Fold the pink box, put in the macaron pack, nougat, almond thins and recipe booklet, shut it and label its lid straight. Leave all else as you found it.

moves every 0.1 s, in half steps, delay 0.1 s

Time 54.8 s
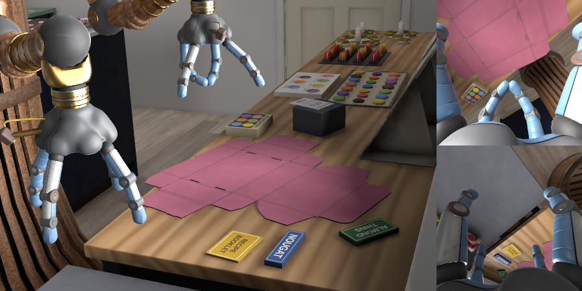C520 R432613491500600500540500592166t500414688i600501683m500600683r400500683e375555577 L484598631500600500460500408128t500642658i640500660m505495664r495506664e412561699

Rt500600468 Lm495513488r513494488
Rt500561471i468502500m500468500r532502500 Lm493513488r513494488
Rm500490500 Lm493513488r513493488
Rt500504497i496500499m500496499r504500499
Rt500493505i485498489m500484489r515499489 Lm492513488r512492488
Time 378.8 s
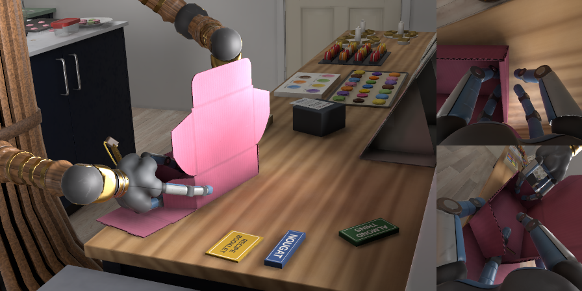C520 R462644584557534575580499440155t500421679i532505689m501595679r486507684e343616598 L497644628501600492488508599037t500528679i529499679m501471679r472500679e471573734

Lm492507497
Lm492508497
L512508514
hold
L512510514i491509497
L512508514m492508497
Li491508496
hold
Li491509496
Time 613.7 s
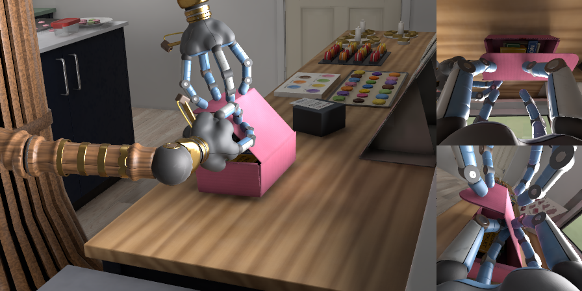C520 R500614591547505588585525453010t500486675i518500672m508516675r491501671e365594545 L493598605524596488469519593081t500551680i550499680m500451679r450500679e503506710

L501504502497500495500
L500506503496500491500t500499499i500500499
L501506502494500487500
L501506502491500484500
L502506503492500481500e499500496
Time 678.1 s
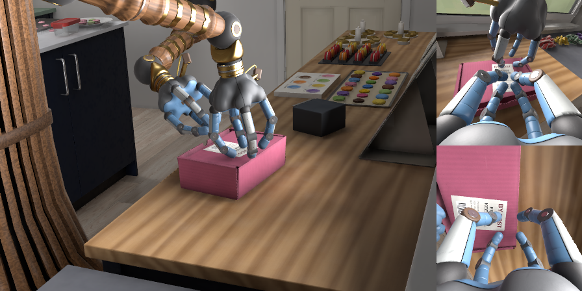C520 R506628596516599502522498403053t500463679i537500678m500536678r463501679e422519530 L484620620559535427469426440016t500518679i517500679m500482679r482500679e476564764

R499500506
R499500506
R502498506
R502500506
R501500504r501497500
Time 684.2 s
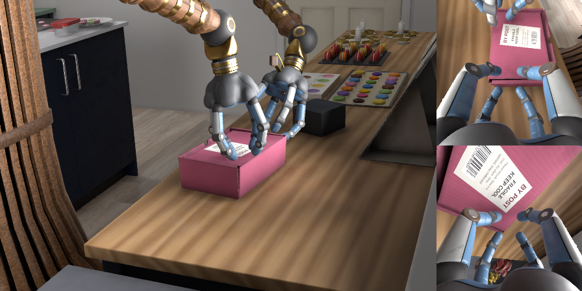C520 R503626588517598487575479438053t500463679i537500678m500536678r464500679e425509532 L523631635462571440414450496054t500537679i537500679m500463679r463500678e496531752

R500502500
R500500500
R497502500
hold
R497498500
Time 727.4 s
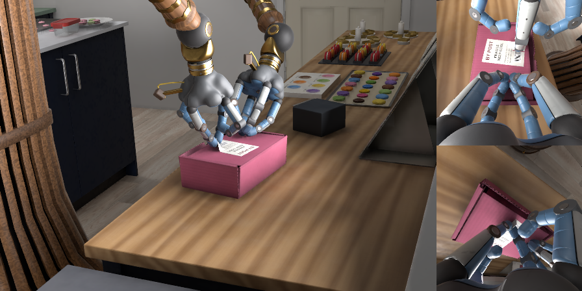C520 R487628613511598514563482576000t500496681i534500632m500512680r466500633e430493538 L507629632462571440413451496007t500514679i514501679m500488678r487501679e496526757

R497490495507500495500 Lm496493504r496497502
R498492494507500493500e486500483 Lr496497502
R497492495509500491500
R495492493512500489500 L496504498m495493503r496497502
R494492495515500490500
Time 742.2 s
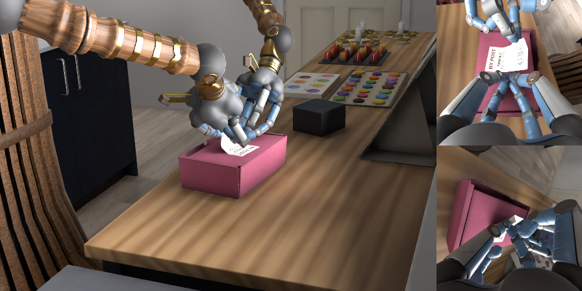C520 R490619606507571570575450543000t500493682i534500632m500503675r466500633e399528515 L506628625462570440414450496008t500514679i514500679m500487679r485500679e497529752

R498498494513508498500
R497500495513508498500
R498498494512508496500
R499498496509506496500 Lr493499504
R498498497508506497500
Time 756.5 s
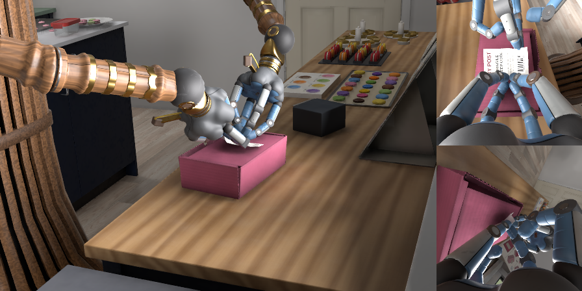C520 R490621609522559578560429536000t500494682i534500632m499504675r466500633e384545513 L506628625462570440414450496008t500514679i514500679m500486679r486500679e497529752

R496502501496496491500
R496502501496496491500
R494504502496496491500
R495504503497496492500e501504502
R497502502498498494500
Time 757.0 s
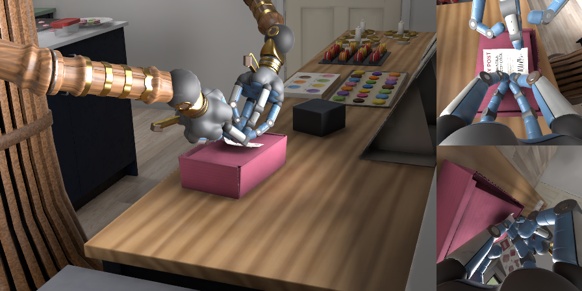C520 R489622609525559577552425541000t500494682i534500632m499504675r466500633e382547513 L506628625462570440414450496008t500514679i514500679m500486679r486500679e497529752

R498500501499498496500
hold
R498498501499500498500
hold
hold
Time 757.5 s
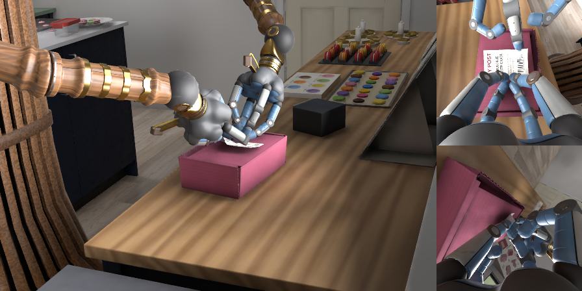C520 R489623609526559576549424543000t500494682i534500632m499504675r466500633e382547512 L506628625462570440414450496008t500514679i514500679m500486679r486500679e497529752

hold
hold
R498498501500502500500
R497498502 Lm498496502
R495498503500502500500
R495498503500504500500
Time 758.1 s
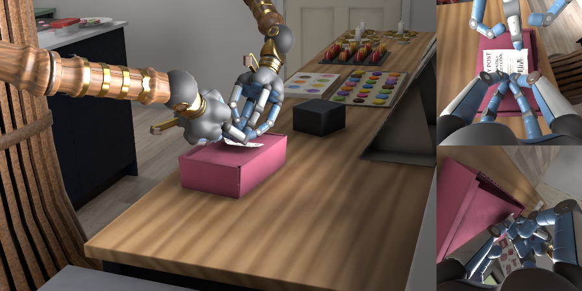C520 R489623610526559576549424542000t500494682i534500632m499504675r466500633e382547512 L506628625462570440414450496008t500514679i514500679m500486679r486500679e497529752

R495498503500504500500
R497498502500504500500
hold
R498498501500502500500
hold
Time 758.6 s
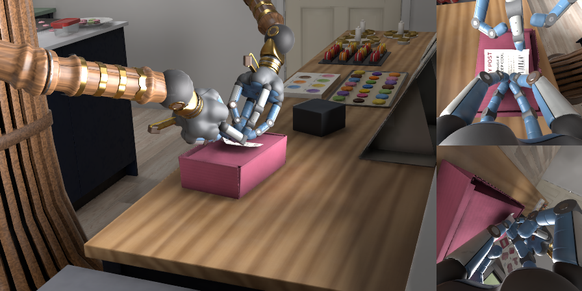C520 R489623610529559575551424541000t500494682i534500632m499504675r466500633e381546512 L506628625462570440414450496009t500514679i514500679m500486679r486500679e497529752

hold
hold
R498498501499500498500 Lm497497502
R497500502498498497500
R496502501498498494500
R496504501498498494500
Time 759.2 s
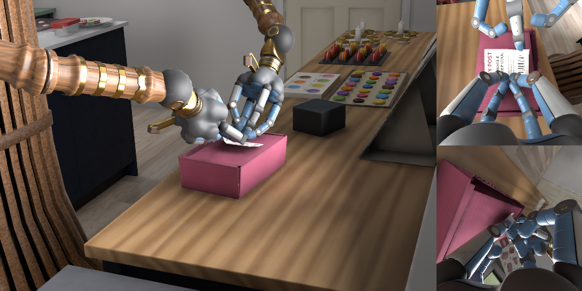C520 R489623610529559575550424541000t500494682i534500632m499504675r466500633e381546511 L506628625462570440414450496008t500514679i514500679m500486679r486500679e497529752

R496504501498498494500
R497504502498498494500
R497504502498498494500
R497502502498498494500
R497500502498498494500e500504503
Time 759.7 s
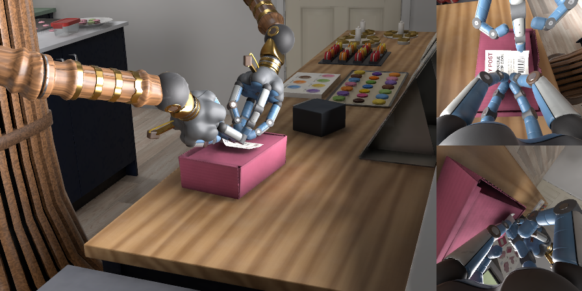C520 R488624610531559575544422543000t500494682i534500632m499504675r466500633e379548512 L506628625462570440414450496008t500514679i514500679m500486679r486500679e497529752

R498500501498500494500
R497500500499500496500 Lm498496501
R496500501
R497500502499500498500
hold
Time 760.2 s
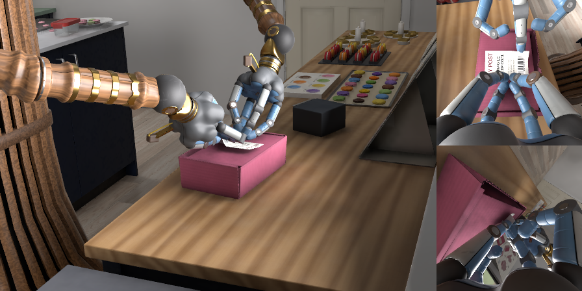C520 R488625610533558574541420544000t500494682i534500632m499504675r466500633e377549512 L506628625462570440414450496008t500514679i514500679m500486679r486500679e497529752

R498498501
hold
R497498500
R496500501498498497500
R496500501498498494500
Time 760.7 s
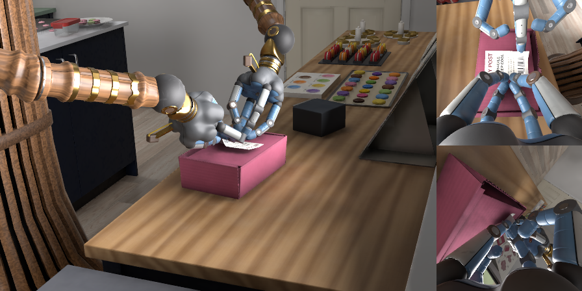C520 R488625610533558574540420545000t500494682i534500632m499504675r466500633e377548511 L506628625462570440414450496009t500514679i514500679m500486679r486500679e497529752

R497502502499498496500
R497502502499498496500
R496502501498500494500
R496502501
R498500501498500497500
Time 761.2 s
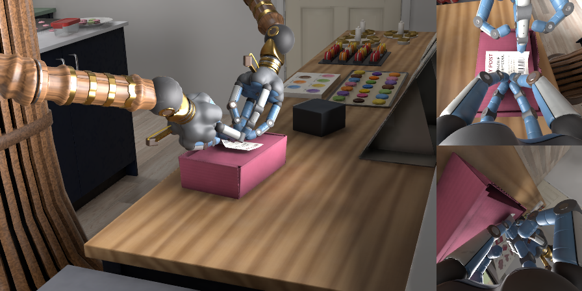C520 R487625610535558574535419547000t500494682i534500632m499504675r466500633e375550512 L506628625462570440414450496009t500514679i514500679m500486679r486500679e497529752

R498500501498500497500
R498502501 Lm498497502
R496502501500500497500
R496500501499500496500
hold
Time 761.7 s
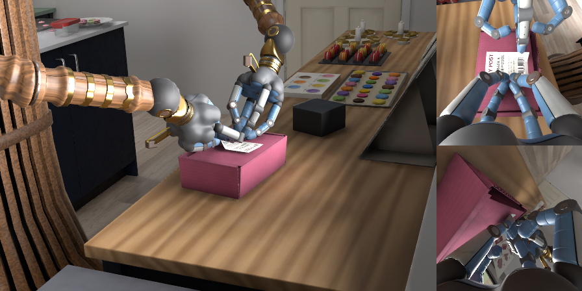C520 R487626610537557573533418547000t500494682i534500632m499504675r466500633e374551512 L506628625462570440414450496008t500514679i514500679m500486679r486500679e497529752

hold
hold
hold
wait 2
L497496500
R498500501 L497492500
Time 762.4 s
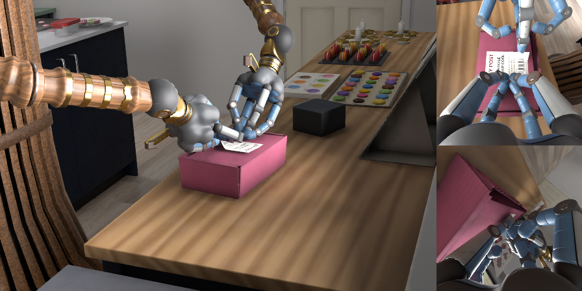C520 R487626610537557573532418548000t500494682i534500632m499504675r466500633e374551512 L506628625462570440414450496008t500514679i514500679m500486679r486500679e497529752

L498490497m498497502
L498488494m500499500
L497490492499500498500m501502499
L494494492m502503498
L494496492
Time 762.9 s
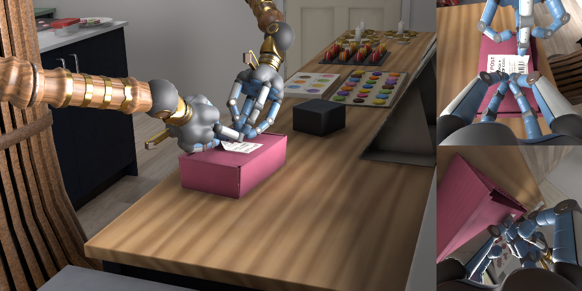C520 R487626610537557573532418548000t500494682i534500632m499504675r466500633e374551512 L505626624462570440413450496011t500514679i514500679m498484680r486500679e497527752

L496496491
R498498501 L498498490
L496498491
L496498491
L496498491
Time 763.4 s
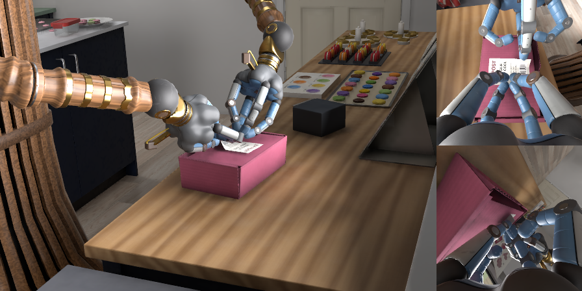C520 R487626610537557573532418548000t500494682i534500632m499504675r466500633e374551512 L505626621462570440413450496009t500514679i514500679m500486679r486500679e498527750

L495498489
L495498489
L496500491
L497500492
L496498491e505498482
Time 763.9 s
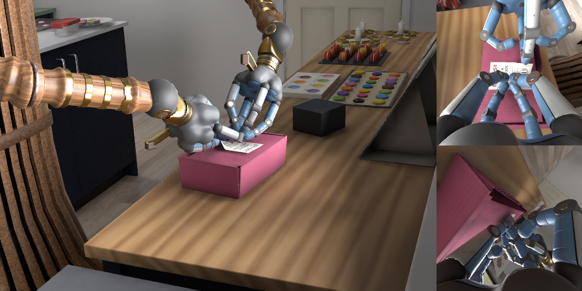C520 R487626610537557573532418548000t500494682i534500632m499504675r466500633e374551512 L504626618462570440413450496009t500514679i514500679m500486679r486500679e499528747

L498498490
L498498490
L496498491
L496498491
L496500491
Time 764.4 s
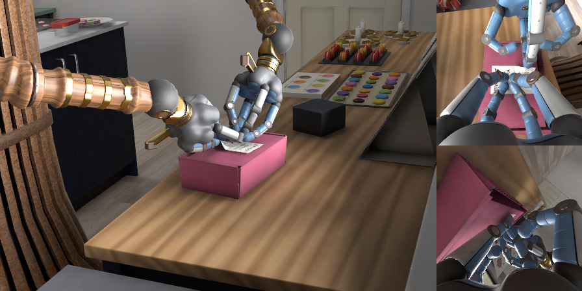C520 R487626610537557573532418548000t500494682i534500632m499504675r466500633e374551512 L504626615462570440413450496009t500514679i514500679m500486679r486500679e499527744

L494500492
L493498490
L493498490
L494502492
L497506495
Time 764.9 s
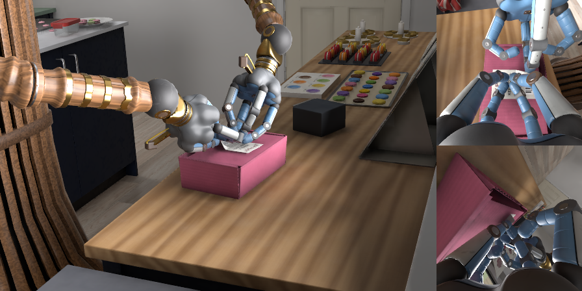C520 R487626610537557573532418548000t500494682i534500632m499504675r466500633e374551512 L503626612462570440413450496009t500514679i514500679m500486679r486500679e500527742

L496506498
hold
L498502501
hold
L498500501
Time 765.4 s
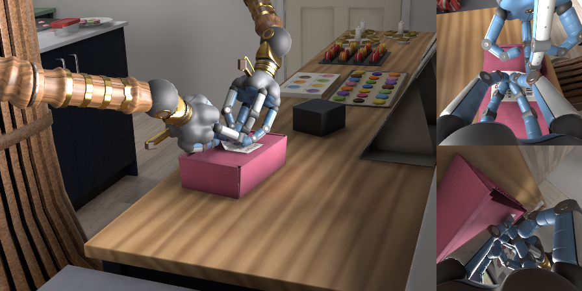C520 R487626610537557573532418548000t500494682i534500632m499504675r466500633e374551512 L502627611462570440413450496009t500514679i514500679m500486679r486500679e500529741

L498500501
hold
L498500501
Rm501491494 L498502501
L497502502
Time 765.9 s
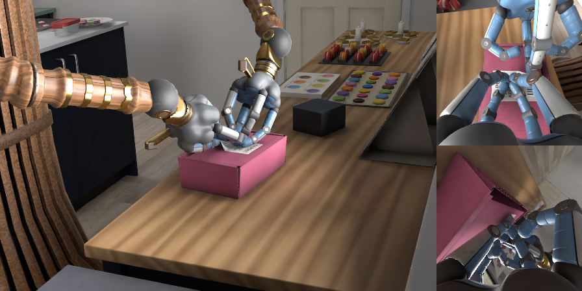C520 R487626610537557573532418548000t500494682i534500632m499504675r466500633e374551512 L502628611462570440413450496009t500514679i514500679m500486679r486500679e500529741

L496502501
L497504500
Lr499499501
L498498501
Lm498497502
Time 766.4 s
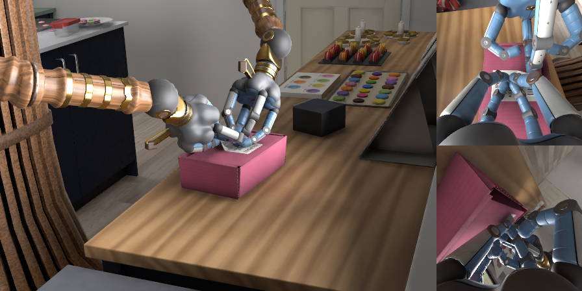C520 R487626610537557573532418548000t500494682i534500632m499504675r466500633e374551512 L502629611462570440413450496007t500514679i514501679m501488678r487501678e500529741

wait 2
Lm498497502r499498501
hold
L496500501
hold
Lm498497501r498499500
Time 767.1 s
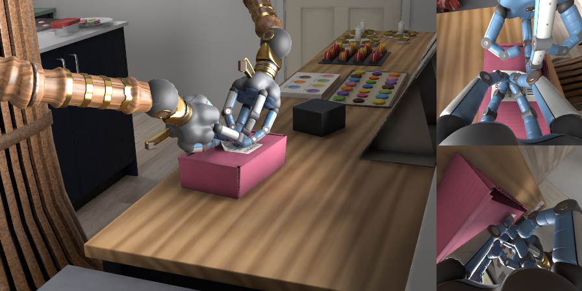C520 R487626610537557573532418548000t500494682i534500632m499504675r466500633e374551512 L502628611462570440413450496008t500514679i514500679m500487679r487500679e500529741

L498504501
Lm498496501
hold
hold
Lr498498502
Lm497495503
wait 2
Rm501506501 Lm497494503r497498501
hold
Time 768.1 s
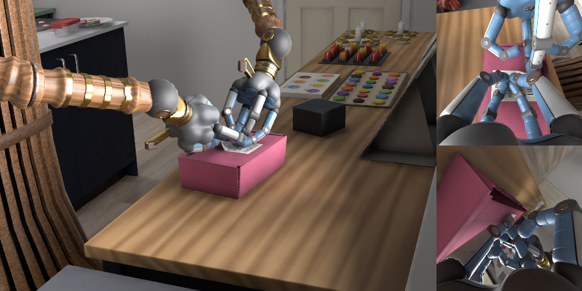C520 R487626610537557573532418548000t500494682i534500632m499504675r466500633e374551512 L502628611462570440413450496007t500514679i514500679m501487678r487500679e499529741

hold
Rm501506501
Rm500506501 Lr497497502
Rm500506501 Lm497493503
Rm500506500
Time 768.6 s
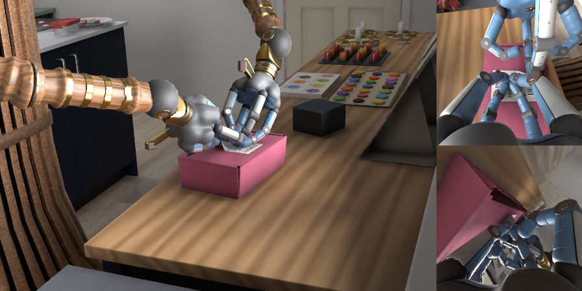C520 R487626610538557573532418548000t500496681i534500632m500512675r466500633e374551512 L502628611462570440413450496007t500514679i514500679m500487678r487500679e499529741

Rm500506500 Lr496497501
Rm500506500
Rm500506500
Rm500506500
Rm500506500 Lm497492504r496498502
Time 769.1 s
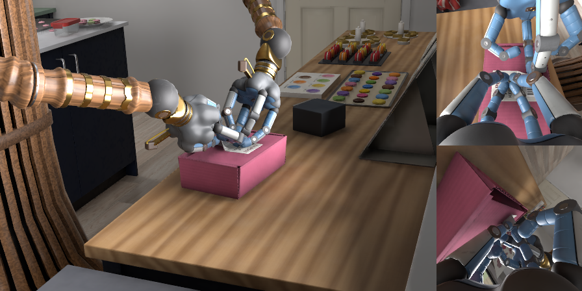C520 R487626610538557573532418548004t500497680i534500632m500520676r466500633e374551512 L502628611462570440413450496008t500514679i514500679m500487678r486500678e500529741

Rm500506500
Rm500507501
Rm500508501
Rm500509502
Rm500509502
